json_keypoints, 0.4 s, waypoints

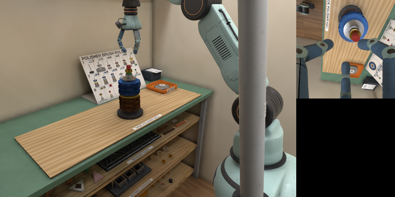R 536 -19 353, 0 0 -100, 95 -32 0, 50, tips 0 -33 147, 28 16 147, -28 17 147. Base. Camera -182 671 535, 61 -68 -40, -75 -67 0
{"arm": {"points": [535.8, -18.9, 472.6, 502.8, -8.2, 352.6, 568.6, -30.7, 352.7], "thumb": [0.0, -32.8, 146.9], "index": [28.2, 16.3, 146.5], "middle": [-28.3, 16.7, 146.6]}, "base": [0.0, 0.0, 0.000]}

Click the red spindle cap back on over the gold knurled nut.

{"done": true}
